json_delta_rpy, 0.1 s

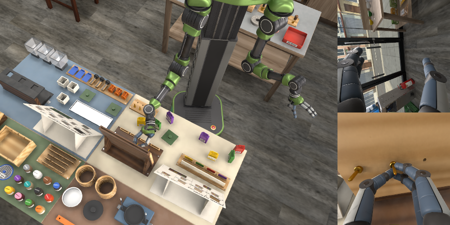R 644 -514 945, 81 -55 -20, -56 -83 2, 0, tips 0 -3 142, 12 10 146, -12 3 145. L 442 524 1060, 67 56 -50, -38 -32 -87, 126, tips 0 75 145, 12 -74 147, -12 -74 147. Base. Camera 1331 -444 2602, -49 6 -87, -1 100 8

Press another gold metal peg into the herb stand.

{"right": {"position": {"x": 0.4, "y": -0.3, "z": -0.5}, "grip": 0.04, "thumb": {"thumb_x": 0.0, "thumb_y": -8.1, "thumb_z": 3.1}, "index": {"index_x": 0.0, "index_y": 7.0, "index_z": 2.0}, "middle": {"middle_x": 0.0, "middle_y": 7.1, "middle_z": 2.0}}, "left": {"position": {"x": 0.7, "y": -0.5, "z": 0.0}}}
